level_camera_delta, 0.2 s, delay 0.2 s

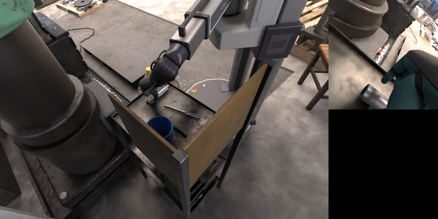R -136 602 543, 0 100 0, -73 0 68, 25, tips 15 17 122, 15 78 123, 6 37 87, -8 31 78, -18 32 71. Camera 646, -10 79 61, 99 12 0

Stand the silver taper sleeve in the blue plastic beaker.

R501510499500500500501i500500500m500500500r500500500l501500500
